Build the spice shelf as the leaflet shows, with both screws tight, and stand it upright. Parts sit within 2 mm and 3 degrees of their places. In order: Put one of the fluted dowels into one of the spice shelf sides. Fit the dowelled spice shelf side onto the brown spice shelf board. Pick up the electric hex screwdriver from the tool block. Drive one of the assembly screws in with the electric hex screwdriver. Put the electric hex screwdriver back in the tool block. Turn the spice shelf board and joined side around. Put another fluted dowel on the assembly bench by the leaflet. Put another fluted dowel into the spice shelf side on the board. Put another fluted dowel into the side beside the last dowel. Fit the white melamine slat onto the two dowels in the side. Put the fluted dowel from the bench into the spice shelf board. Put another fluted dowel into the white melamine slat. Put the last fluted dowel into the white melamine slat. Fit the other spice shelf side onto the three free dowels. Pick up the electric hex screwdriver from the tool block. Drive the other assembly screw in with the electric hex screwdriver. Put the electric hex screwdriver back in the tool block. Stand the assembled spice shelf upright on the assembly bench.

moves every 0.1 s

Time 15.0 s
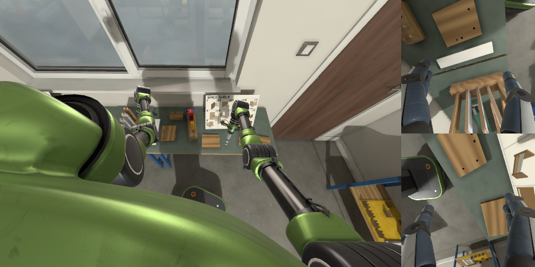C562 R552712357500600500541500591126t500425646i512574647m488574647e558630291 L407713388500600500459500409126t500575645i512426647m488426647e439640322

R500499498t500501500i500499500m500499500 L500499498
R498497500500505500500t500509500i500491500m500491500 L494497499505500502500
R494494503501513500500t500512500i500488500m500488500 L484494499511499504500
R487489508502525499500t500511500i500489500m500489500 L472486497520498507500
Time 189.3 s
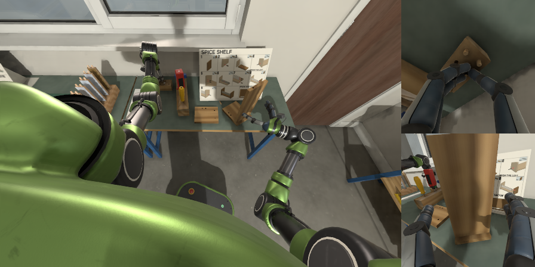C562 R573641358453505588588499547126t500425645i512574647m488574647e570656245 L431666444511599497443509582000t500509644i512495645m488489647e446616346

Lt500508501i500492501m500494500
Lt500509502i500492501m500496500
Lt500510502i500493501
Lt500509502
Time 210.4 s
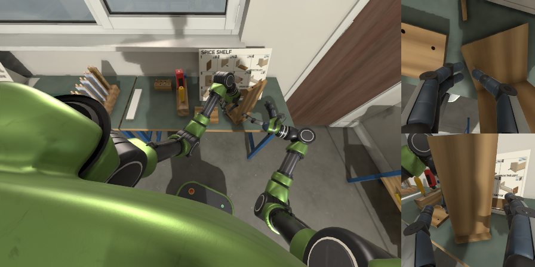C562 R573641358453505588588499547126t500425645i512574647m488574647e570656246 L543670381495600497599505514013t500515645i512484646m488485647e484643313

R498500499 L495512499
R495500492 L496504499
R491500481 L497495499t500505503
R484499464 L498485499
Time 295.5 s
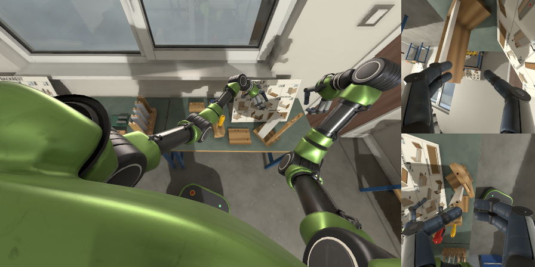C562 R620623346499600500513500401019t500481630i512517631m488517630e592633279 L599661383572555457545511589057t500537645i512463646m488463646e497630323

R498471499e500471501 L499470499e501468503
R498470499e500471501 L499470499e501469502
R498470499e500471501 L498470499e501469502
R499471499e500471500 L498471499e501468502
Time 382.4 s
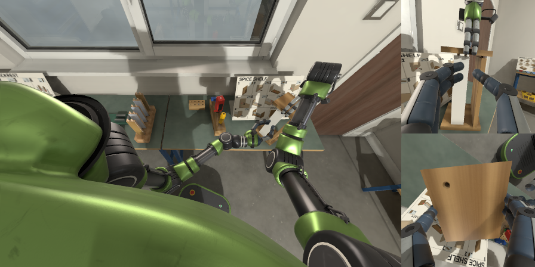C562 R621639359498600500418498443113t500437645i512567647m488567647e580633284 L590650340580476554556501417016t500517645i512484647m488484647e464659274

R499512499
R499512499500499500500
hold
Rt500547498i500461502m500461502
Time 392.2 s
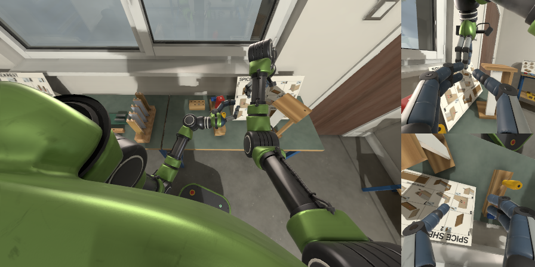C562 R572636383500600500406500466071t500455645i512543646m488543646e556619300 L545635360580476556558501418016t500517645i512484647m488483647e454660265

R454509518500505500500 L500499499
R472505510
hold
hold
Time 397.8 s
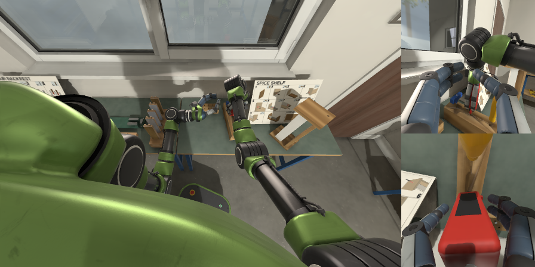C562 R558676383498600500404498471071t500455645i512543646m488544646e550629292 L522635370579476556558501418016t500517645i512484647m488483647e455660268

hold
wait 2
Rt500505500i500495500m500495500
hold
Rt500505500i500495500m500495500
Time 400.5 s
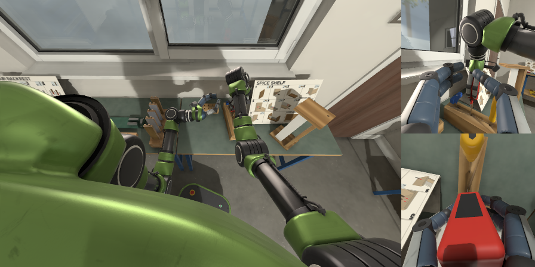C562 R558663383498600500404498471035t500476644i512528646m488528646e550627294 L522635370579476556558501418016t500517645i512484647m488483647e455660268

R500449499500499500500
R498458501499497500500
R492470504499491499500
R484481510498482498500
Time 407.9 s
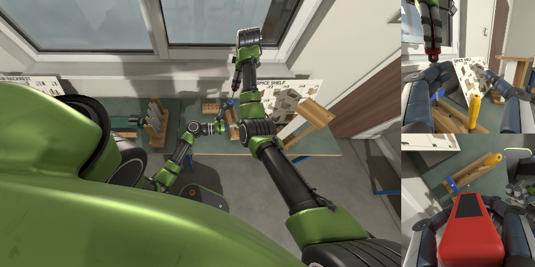C562 R553629394498599488467488406035t500476644i512528646m488528646e551609306 L551645356576480562564505423060t500539645i512463647m488462646e452660261

R575454463499517498500 L572531465496498505500
R576453464502519498500 L573532468496499505500
R576453465505520497500t500534483i500466485m500466486 L575532471495500504500
R577453466507521497500 L576533474494502504500
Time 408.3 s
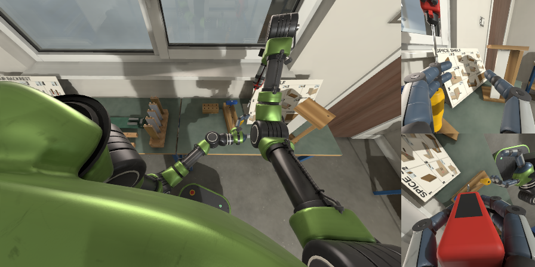C562 R577615383497600491448491415035t500476644i512528646m488528646e561611305 L573655347575486564565504424060t500539645i512462647m488462646e453660266

R577454467509522497500 L577533477494503504500
R577454468511523497500 L577533480494504505500
R577454469511523498500 L577534483494505505500
R577455470511522498500 L575534485494506505500
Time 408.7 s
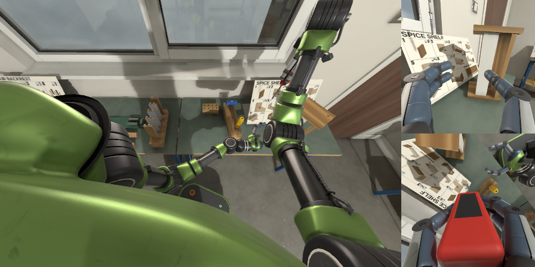C562 R601601373499600504429502430035t500475644i512528646m488528646e573611304 L597666341578494562562502422060t500539645i512462647m488462646e466659274

R577457471510521499500 L566532488495506504500
R577459471508519499500 L555527491495506504500
R578461471505517500500 L543520497
R578464470501514500500 L534512504
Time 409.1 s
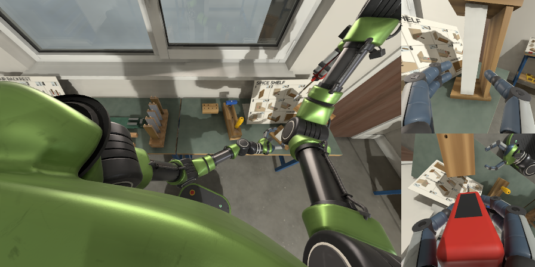C562 R625589365501599512416507446035t500475644i512528646m488528646e587605302 L615675338582499558558501418060t500539645i512462647m488462646e482655281

R579468470497511501500 L528506509499502501500
R578472470494509502500 L524502512
R572477471492506502500 L516499510
R562482474492504502500
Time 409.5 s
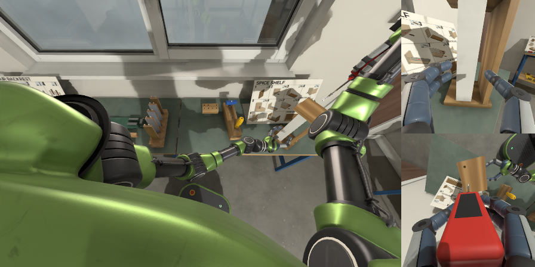C562 R650581355499600505411502454035t500475644i512528646m488528646e603594299 L622676341582500557557501418060t500539645i512462647m488462646e492650286

R544490478493503501500 L502499502
R527498482
R511510485
R502520486499500499500
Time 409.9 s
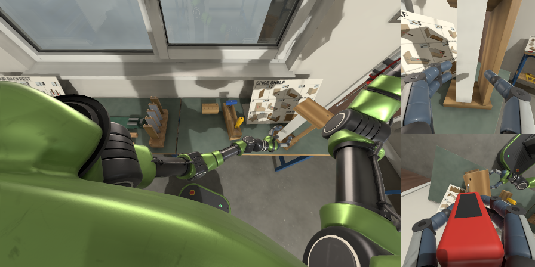C562 R659582350498600501410499456035t500475644i512528646m488527646e610589296 L623676342582500557557501418060t500539645i512462647m488462646e493649287

R496525486
R494525487
R495517490 L499498499
hold
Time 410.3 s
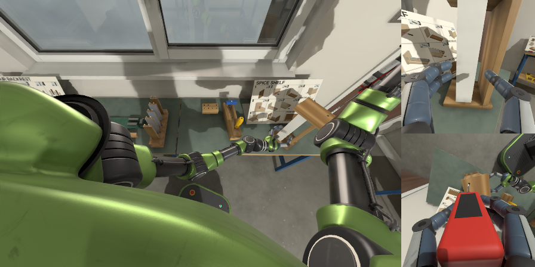C562 R658589346499600500410499456035t500475644i512528646m488527646e609598293 L623676342582500557557501418060t500539645i512462647m488462646e493649287

hold
R497499499
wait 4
R497497500
R496497500 L497499500
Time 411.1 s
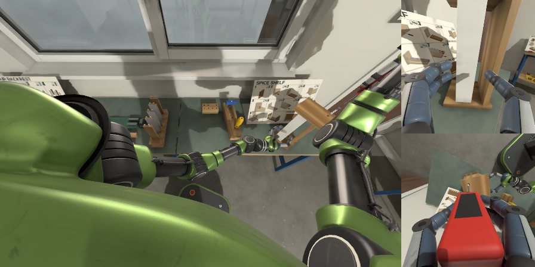C562 R658590346499600500410499456035t500475644i512528646m488527646e608599293 L623676342582500557557501418060t500539645i512462647m488462646e493649287

hold
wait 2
R498498500 L498498499
hold
hold
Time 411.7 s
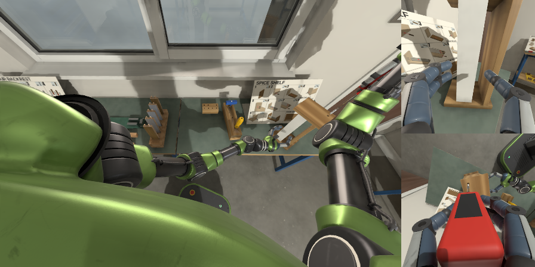C562 R658590346499600500410499456035t500475644i512528646m488527646e608599293 L622676342582500557557501418060t500539645i512462647m488462646e493649287

L504497504
L510496508
L515495512
L517497512
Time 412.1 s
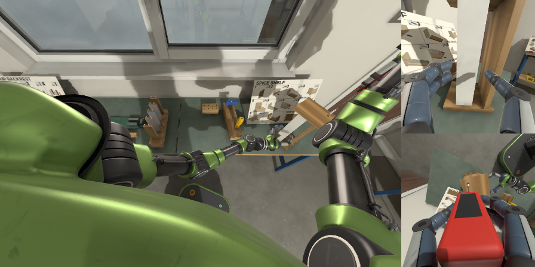C562 R658590346499600500410499456035t500475644i512528646m488527646e608599293 L625676344582500557557501418060t500539645i512462647m488462646e496647289

L517498512
Rt500534485 L515498511
L510498508
hold
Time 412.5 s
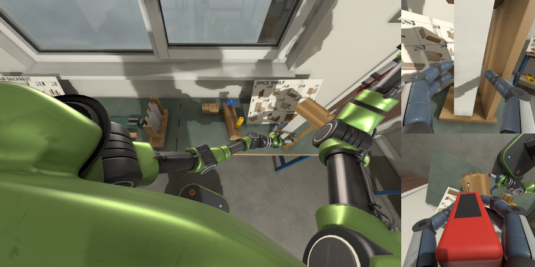C562 R658590346499600500410499456035t500475644i512527646m488527646e608599293 L630675348582500557557501418060t500539645i512462647m488462646e503642293

hold
hold
Rt500535483i500467486
hold
Lt500496500i500504500m500504500
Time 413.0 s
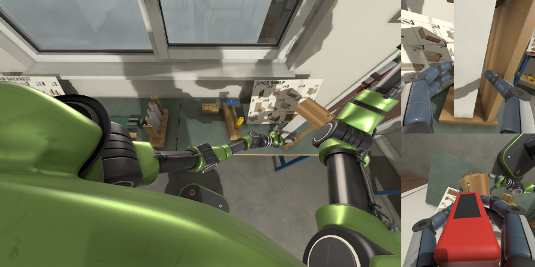C562 R658590346499600500410499456035t500475645i512527646m488527646e608599293 L631676348582500557557501418060t500539645i512462647m488462646e504641293

Lt500495500i500505500m500505500
Lt500495500i500505500
L498498499t500495500i500505500m500505500
Lt500495500i500505500m500505500
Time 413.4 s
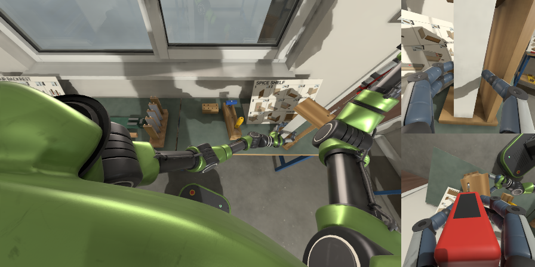C562 R658590346499600500410499456035t500475645i512527646m488527646e608599293 L631675348582500557557501418049t500533645i512468647m488467646e504641293

Lt500495500i500505500m500505500
Lt500495500i500500499m500500501
Lt500493498i500506498m500505499
Lt500478492i500518495m500518495
Lt500465484i500530490m500530490
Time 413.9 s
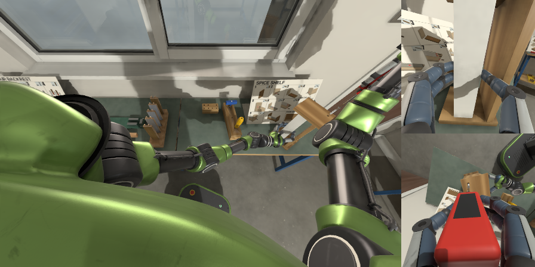C562 R658590346499600500410499456035t500475645i512527646m488527646e608599293 L631675348582500557557501418042t500529645i512469646m488469646e504641293

Lt500462481i500534488m500533488
Lm500533488
hold
L497498499500500500500
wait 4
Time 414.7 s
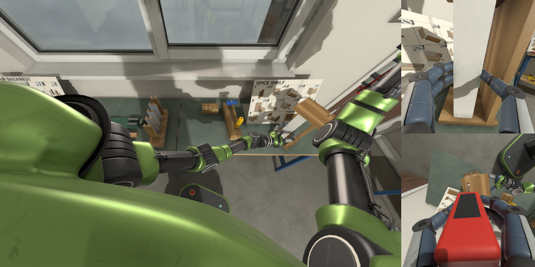C562 R658590346499600500410499456035t500475645i512527646m488527646e608599293 L631675348582500557557501418041t500528644i512470646m488470646e504641293

R496502498500500499500
R495506498
R495510498
R497510499500500499500
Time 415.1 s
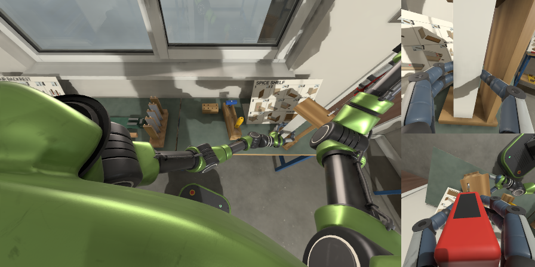C562 R657593346499600500410499456035t500475645i512527646m488527646e607601293 L631675348582500557557501418041t500528644i512470646m488470646e504641293

R498510499
R498510499
R498510499
R498509499
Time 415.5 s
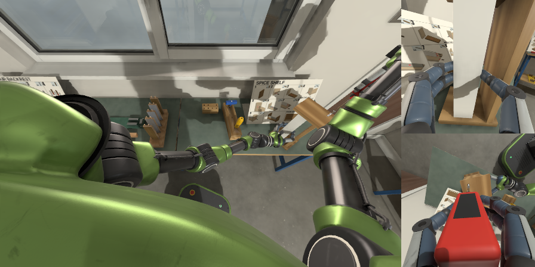C562 R657597346500600500410500456035t500475645i512527646m488527646e606604292 L631675348582500557557501418041t500528644i512470646m488470646e504641293

R498508499
R498507499
R498505499
R498505499
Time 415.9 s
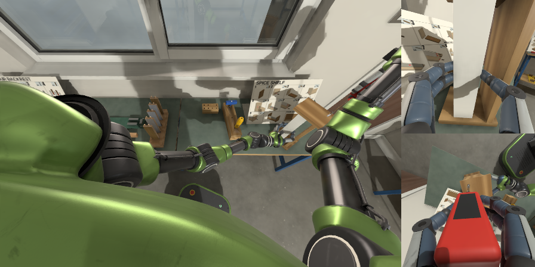C562 R657598346500600500410500456035t500475645i512527646m488527646e606606291 L631675348582500557557501418041t500528644i512470646m488470646e504641293

R498505499500500500500
hold
hold
R499505499
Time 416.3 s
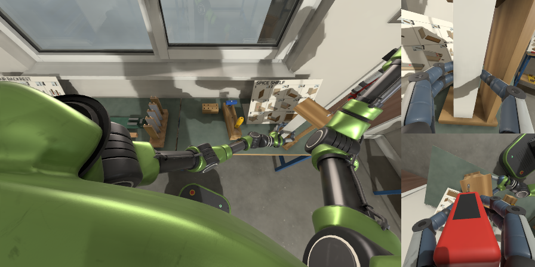C562 R657598346501600501411501455035t500475645i512527646m488527646e606606291 L631675348582500557557501418041t500528644i512470646m488470646e504641294

hold
R499505499
R498505499
hold
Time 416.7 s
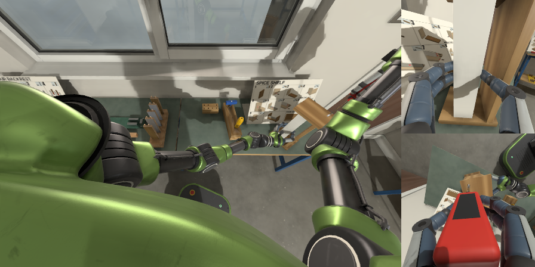C562 R657599346500600501411501455035t500475645i512527646m488527646e606606291 L631675348582500557557501418041t500528644i512470646m488470646e504641294

R498505499
hold
hold
R498504499
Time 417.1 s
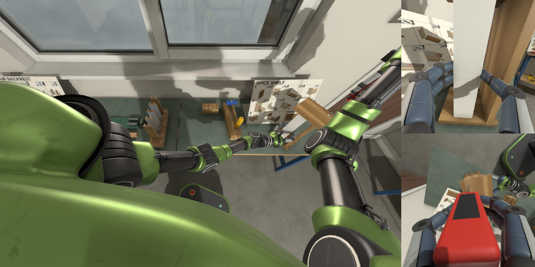C562 R657599346500600501411501455035t500475645i512527646m488527646e606607291 L631675348582500557557501418041t500528644i512470646m488470646e504641293

R498504499
R498504499
R498504499
R498504499
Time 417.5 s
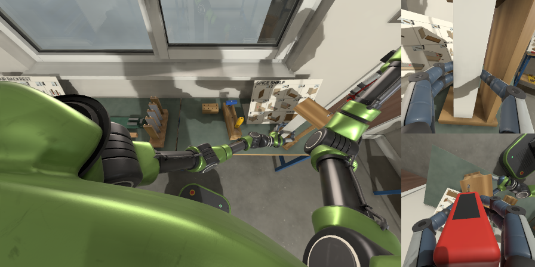C562 R657600346501600501411501455035t500475645i512527646m488527646e606607291 L631675348582500557557501418041t500528644i512470646m488470646e504641293

R498504499
R499504499
R499504499
hold
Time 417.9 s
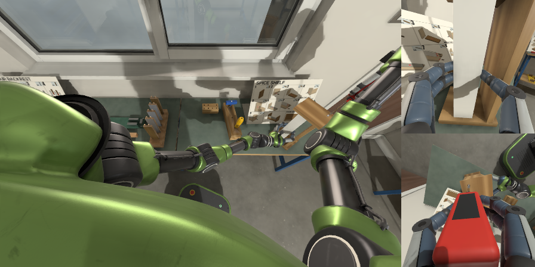C562 R657600346500600501411501454035t500475645i512527646m488527646e606607291 L631675348582500557557501418041t500528644i512470646m488470646e504641293

R498504499i500468487
hold
R498504499
hold
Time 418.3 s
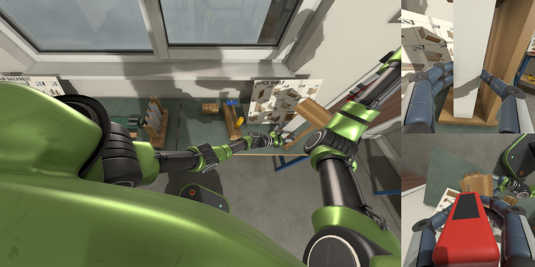C562 R657600346500600501411501454035t500475645i512526646m488527646e606607291 L631675348582500557557501418041t500528644i512470646m488470646e504641293

hold
R499504499
Lt500464483m500534487
R498504499
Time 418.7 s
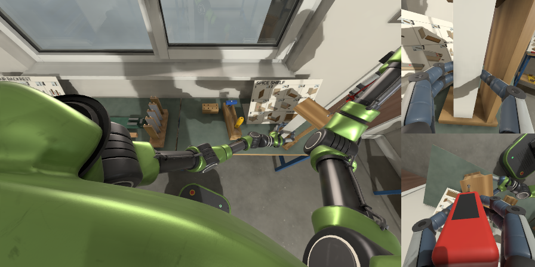C562 R657601346500600501411501454035t500475645i512526646m488527646e606608291 L631675348582500557557501418041t500528644i512470646m488470646e504641293

R498504499
hold
R498505498
hold
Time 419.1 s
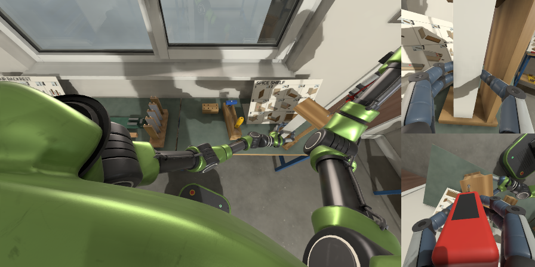C562 R657601346500600501411501454035t500475645i512526645m488527646e606608291 L631675348582500557557501418041t500528644i512470646m488470646e504641294

hold
R499505499
R499505499
R498505499
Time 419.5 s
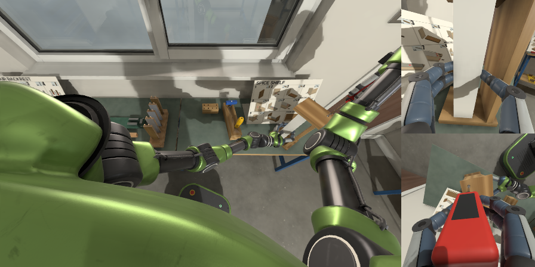C562 R657601346501600501411501454035t500475645i512526645m488527646e606608290 L631675348582500557557501418041t500528644i512470646m488470646e504641294

R498505499
R498506499
hold
hold
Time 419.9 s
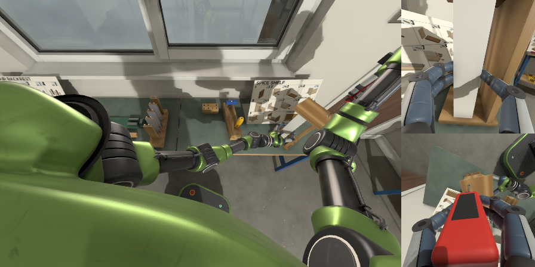C562 R657601346501600501411501454035t500475645i512526645m488527646e605608290 L631675348582500557557501418041t500528644i512470646m488470646e504641294

hold
hold
hold
hold
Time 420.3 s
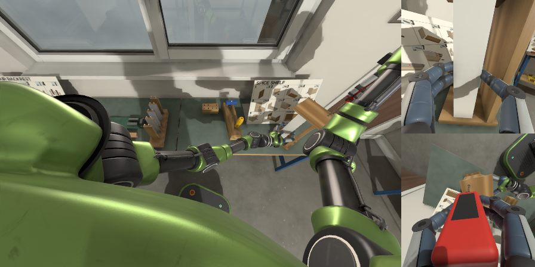C562 R657602346501600501411501454035t500475645i512526645m488527646e605608290 L631675348582500557557501418041t500528644i512470646m488470646e504641294

hold
hold
Ri500469488m500466485
hold
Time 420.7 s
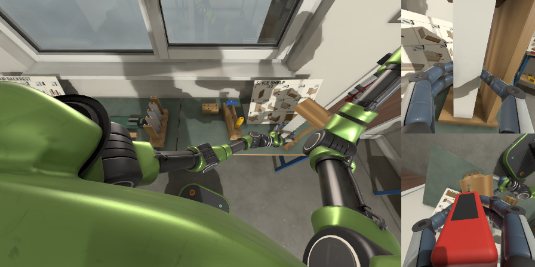C562 R657602346500600500411501454035t500474645i512526645m488527646e605609290 L631675348582500557557501418041t500528644i512469646m488470646e504641294

hold
hold
hold
hold
